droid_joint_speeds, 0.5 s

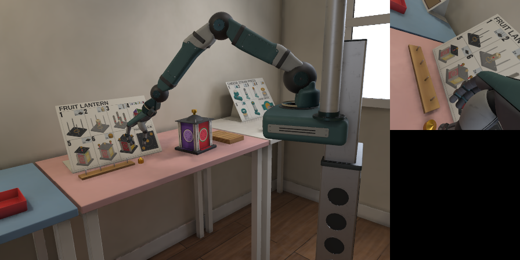R joints -16 49 90 5 0, 685 190 96, -1 0 -100, 96 27 -1, 41, tips 15 19 125, 21 75 126, 4 75 125. Torso joints 691. Base. Camera -147 1109 437, 49 -84 -24, -87 -50 -4

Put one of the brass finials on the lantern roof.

[0.00, 0.29, -0.10, -0.19, 0.00, 0.58, 0.000, 0.000, 0.000, 0.000, 0.000, 0.000, 0.000, 0.000, 0.000, 0.000, 0.000, 0.000, 0.000]
